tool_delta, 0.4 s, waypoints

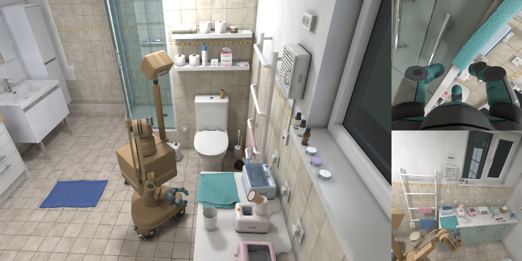R -113 1168 1066, 95 30 -7, 30 -95 -2, 50, tips 0 -35 119, 30 17 120, -31 18 119. Camera 1164, -2 54 84, 100 4 0

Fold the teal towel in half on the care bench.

R500490503501500500499i500500500m500500500
